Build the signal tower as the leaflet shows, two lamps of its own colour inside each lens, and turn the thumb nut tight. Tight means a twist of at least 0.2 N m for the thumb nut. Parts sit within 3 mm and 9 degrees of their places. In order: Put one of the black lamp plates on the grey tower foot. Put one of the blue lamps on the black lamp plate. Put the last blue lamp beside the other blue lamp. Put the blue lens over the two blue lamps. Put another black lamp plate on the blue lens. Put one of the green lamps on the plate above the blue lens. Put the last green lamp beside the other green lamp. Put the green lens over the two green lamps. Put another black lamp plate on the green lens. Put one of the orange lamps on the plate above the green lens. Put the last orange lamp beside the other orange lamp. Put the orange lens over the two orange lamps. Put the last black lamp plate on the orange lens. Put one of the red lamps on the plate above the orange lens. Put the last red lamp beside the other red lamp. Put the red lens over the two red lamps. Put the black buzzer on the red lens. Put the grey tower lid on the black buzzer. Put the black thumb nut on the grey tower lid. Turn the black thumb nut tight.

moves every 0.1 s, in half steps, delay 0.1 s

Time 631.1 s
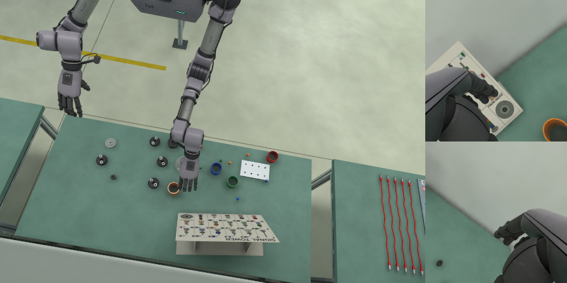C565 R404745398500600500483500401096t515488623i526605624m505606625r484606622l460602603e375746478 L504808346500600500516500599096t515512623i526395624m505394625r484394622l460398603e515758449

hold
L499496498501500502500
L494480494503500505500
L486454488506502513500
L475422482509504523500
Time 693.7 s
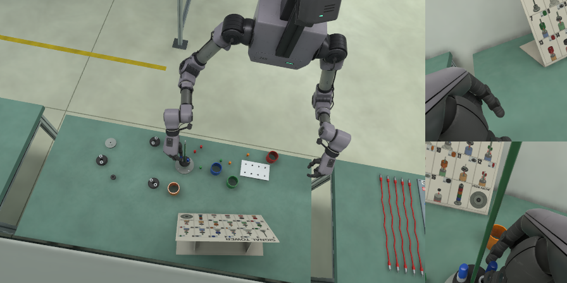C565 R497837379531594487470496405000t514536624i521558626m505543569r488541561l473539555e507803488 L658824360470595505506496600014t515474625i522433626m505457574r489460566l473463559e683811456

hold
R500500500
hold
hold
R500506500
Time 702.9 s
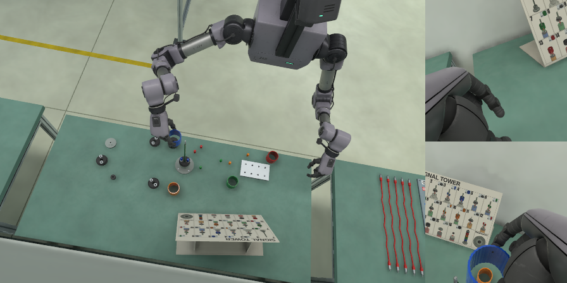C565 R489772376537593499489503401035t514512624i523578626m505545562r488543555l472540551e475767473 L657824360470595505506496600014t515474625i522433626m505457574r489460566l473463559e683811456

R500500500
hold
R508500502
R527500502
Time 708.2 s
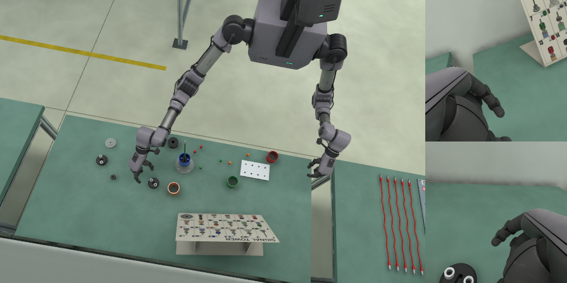C565 R454847358527593475428502431048t515503625i524590626m505543574r489540566l473537559e504795455 L657824360470595505506496600014t515474625i522433626m505457574r489460566l473463559e683811456

R533548473
R537560468
R528556476
R514540489
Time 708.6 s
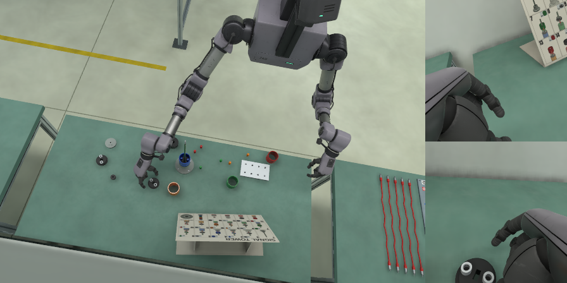C565 R461858353528593475428503430048t515503625i524590626m505543574r489540566l473537559e511794447 L658824360470595505506496600014t515474625i522433626m505457574r489460566l473463559e683811456

R503520498
R500506500
hold
hold
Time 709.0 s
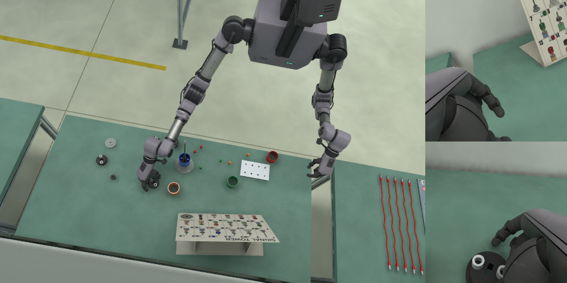C565 R462861352528593475428503431049t515502624i524590626m505543574r489540566l473537559e512794445 L657824360470595505506496600014t515474625i522433626m505457574r489460566l473463559e683811456

hold
Rt500505500i500497500
hold
Ri500497500
Rt500505500i500497500
Ri500497500
Rt500505500i500497500
Rt499505500i499496500
Ri499496499
Ri499496499
Rt499505500i499495500
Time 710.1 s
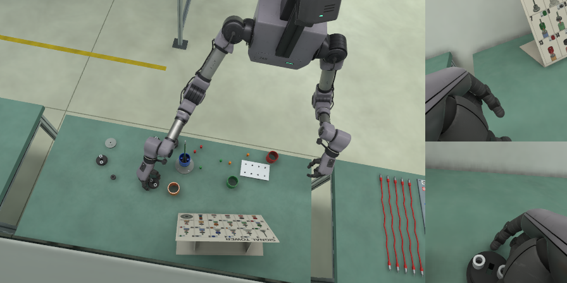C565 R462861352528593475428503431040t516506624i523580625m505543574r489540566l473537559e512794445 L657824360470595505506496600014t515474625i522433626m505457574r489460566l473463559e683811456

Ri499495500
hold
Rt499501500i500499500
Rt500510500i500492499m500500499r500500499l500500499
Rt500518499i499484497m500500497r500500497l500500497
R501500502t501524498i499480495
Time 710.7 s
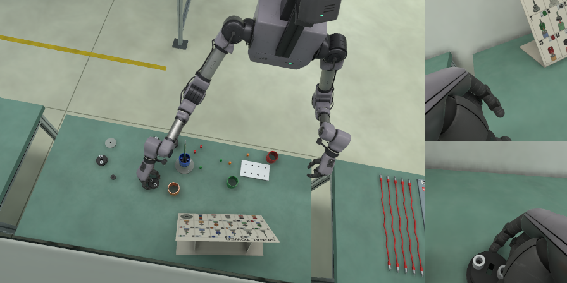C565 R462861352528593475428503431037t516507624i523575625m505543573r489540565l473537559e512794445 L657824360470595505506496600014t515474625i522433626m505457574r489460566l473463559e683811456

R501486502t501524498m500500497r500500497l500500497
R501464502t501525497i498480495m500500497r500500497l500500498
R504430507500494500500t503524497m500500497l500500498
R514406515500488500500t504524497i498479495m500500497r500500497l500500498
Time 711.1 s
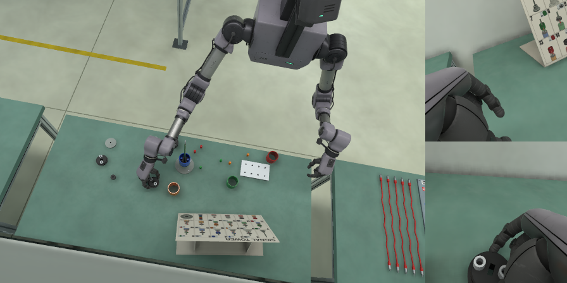C565 R462854352528593475429503430035t513509624i523575625m505543569r489540561l473537555e510796450 L658824360470595505506496600014t515474625i522433626m505457574r489460566l473463559e683811456

R523396523500482500500t505524497m500500497l500501498
R532400530499476498500m500500497r500501497l500501498
R537398534501474497500
R535402535502474499500t504523497m500501498r500501498l500501498
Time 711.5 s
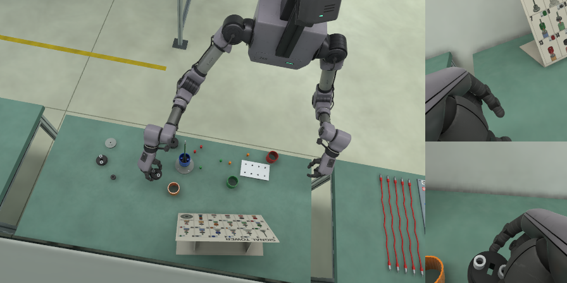C565 R468835358530593478438502421035t514509624i523575626m505543565r488541558l473538553e505797459 L658824360470595506506496600014t515474625i522433626m505457574r489460566l473463559e683811456

R534400533502472499500
R534400533501472497500
R534400533501474497500t504523497m500501499r500501499l500501499
R537398534501472497500
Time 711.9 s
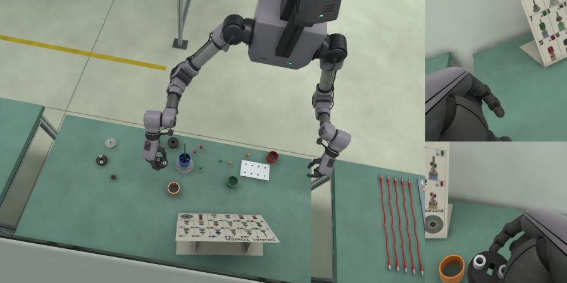C565 R476811366534593486456502410035t514509624i523575626m505544564r488542556l472539551e492790470 L657824360470595506506496600014t515474625i522433626m505457574r489460566l473463559e683811456

R536398532501472497500
R536400532501474497500
R534400533499474498500
R534404533499474498500
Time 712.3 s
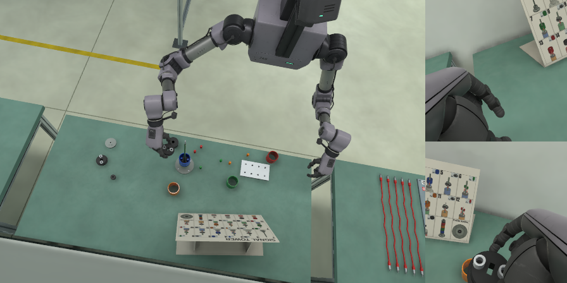C565 R483792372536593492471502404036t515509624i523575626m505545563r488542556l472540550e483781475 L657824360470595505506496600014t515474625i522433626m505457574r489460566l473463559e683811456

R527422526502480499500
R519446516502486499500
R510472508
hold
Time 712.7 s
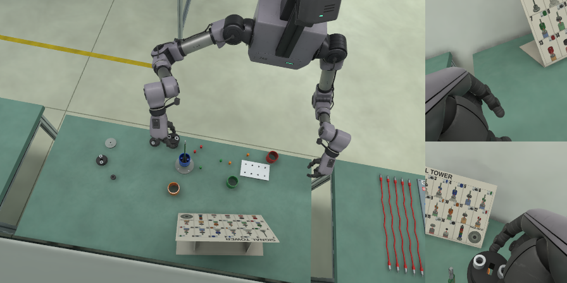C565 R488778377536593496484503401036t515509624i523575626m505545563r488542556l472540550e474768478 L657824360470595505506496600014t515474625i522433626m505457574r489460566l473463559e683811456

hold
hold
R513500499
R529500498
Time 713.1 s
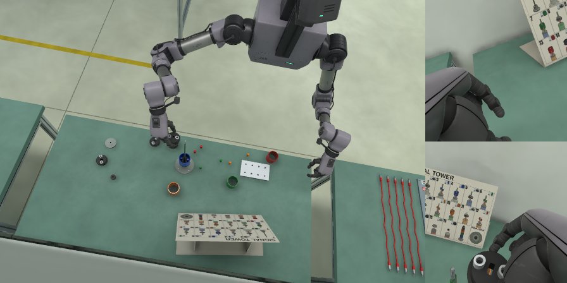C565 R489778377537593497484503401036t515509624i523575626m505545563r488542556l472540550e474768478 L657824360470595505506496600014t515474625i522433626m505457574r489460566l473463559e683811456

R550500498502500499500
R559502497
R546510498502502499500
R526516501
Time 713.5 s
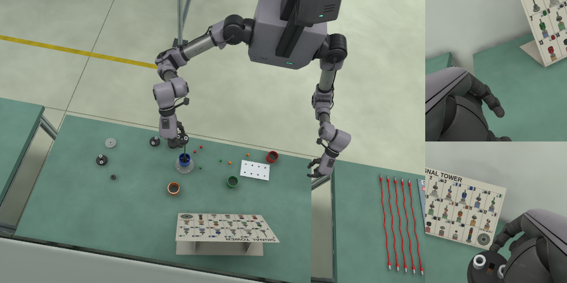C565 R500779377537593497483504401036t515509624i523575626m505545563r488542556l472540550e480777473 L658824360470595505506496600014t515474625i522433626m505457574r489460566l473463559e683811456

R510512501
hold
hold
hold
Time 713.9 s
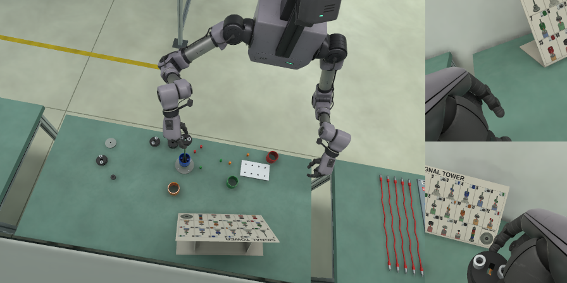C565 R501780377538593497483504401036t515509624i523575626m505545563r488542556l472540550e482779472 L657824360470595505506496600014t515474625i522433626m505457574r489460566l473463559e683811456

R500506500t505523497r500501500
R500512500
R500514500
R500512500
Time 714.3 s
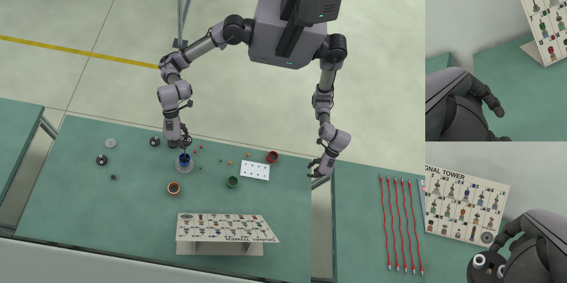C565 R501782377538593497483504401036t516509624i523575626m505545563r488543556l472540550e482780473 L657824360470595505506496600014t515474625i522433626m505457574r489460566l473463559e683811456

R500508500
hold
hold
hold
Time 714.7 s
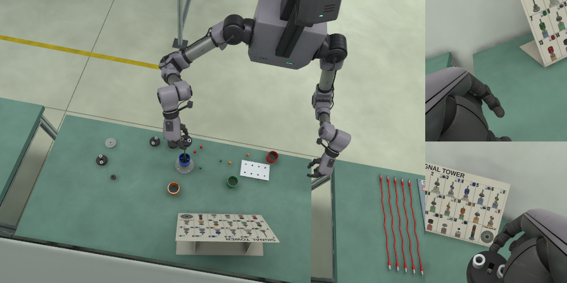C565 R501783377538593497483504401036t517509624i523575626m505545563r488543556l472540550e482780473 L657824360470595505506496600014t515474625i522433626m505457574r489460566l473463559e683811456

R500514500t502523497
R500528500
R500532500
R500530500
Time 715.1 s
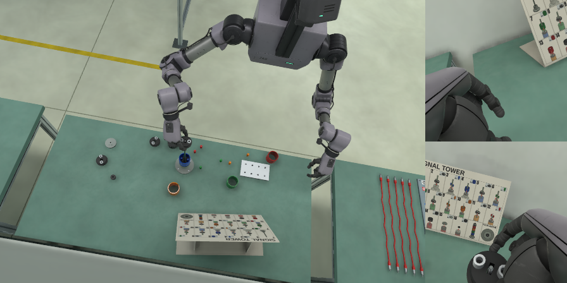C565 R501788377538593497483504401036t516509624i523575626m505545563r488543556l472540550e484782475 L658824360470595505506496600014t515474625i522433626m505457574r489460566l473463559e683811456

R500536500
R500548500
R500570500
R500590500
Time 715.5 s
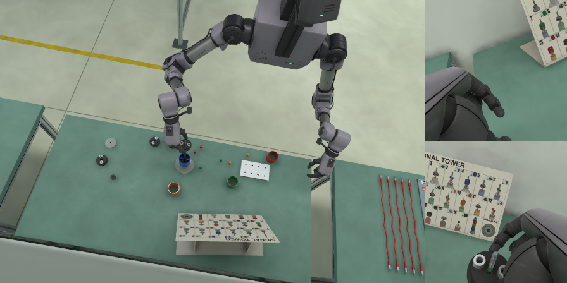C565 R501798377538593497483504401036t516509624i523575626m505545563r488543556l472540550e488787477 L657824360470595505506496600014t515474625i522433626m505457574r489460566l473463559e683811456

R500602500
R500602500
R500604500
R502598499
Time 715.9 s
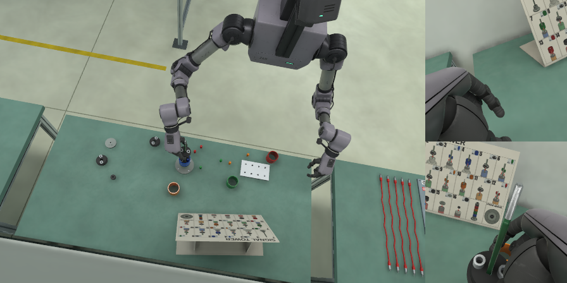C565 R501820377538592498484504401036t516509624i523575626m505545563r488543556l472540550e498797480 L657824360470595505506496600014t515474625i522433626m505457574r489460566l473463559e683811456

R500580500
R500556500
R500536500
R500524500
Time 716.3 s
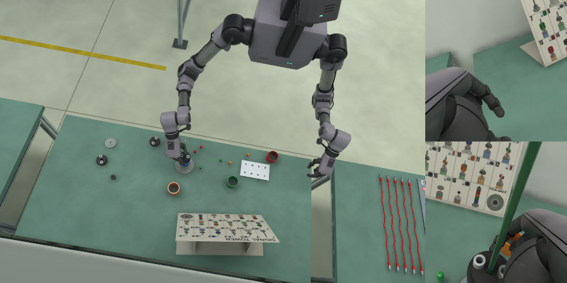C565 R501834377538593497484504401036t515509624i523575626m505545563r488543556l472540550e504801481 L657824360470595505506496600014t515474625i522433626m505457574r489460566l473463559e683811456

R500512500
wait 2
Rt502512499i499489498
R500500500t499500500i500499500
Rt500499500i500501500
hold
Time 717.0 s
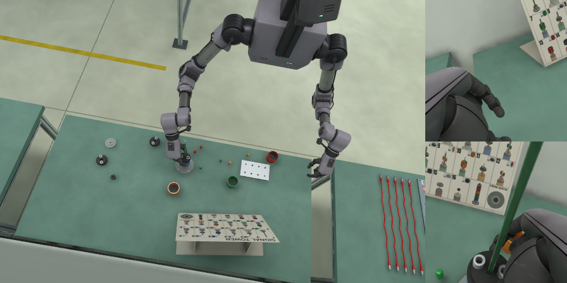C565 R501835377538593497483504401039t515507624i523577626m505545563r488543556l472540550e505802481 L657824360470595505506496600014t515474625i522433626m505457574r489460566l473463559e683811456

Rt501500500i500501500
R498496501t500499500
R493484500t500495500i500505500m500500501
R482472501t500492500i501512500m500499505r500498504l500499504
R459468502t500494500m500498507r500499505l501497505
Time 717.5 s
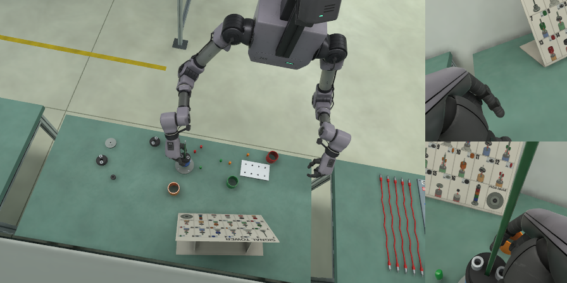C565 R500833377538593497483504401044t515504624i524581626m505545564r488543556l472540551e504801481 L658824360470595505506496600014t515474625i522433626m505457574r489460566l473463559e683811456

R441474503t500499500m500499507r500499505l501498506
R441480503t500502500m500500506r500499505l500499505
R457486503t500503500r500499505
R478492502r500499504l500500502
